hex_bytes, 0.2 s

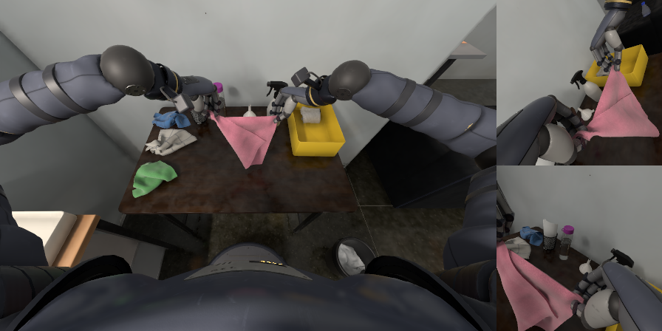R 87 362 407, -38 92 -8, -29 -4 96, 0, tips 16 43 122, 22 58 125, 4 55 124, -12 53 122, -28 54 110. L -107 323 383, 7 98 17, -64 18 -75, 0, tips 14 -42 122, 22 -57 125, 4 -56 124, -13 -52 122, -28 -54 109. Base. Head 0 57. Camera 1300, 0 84 54, 100 0 0

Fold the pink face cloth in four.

7F675C7B877B6D27F2FFF80080080080080080080080080080080080080080080083183385E7DF7FB63AFFF800800800800800800800800800800800800800800800800800800800800
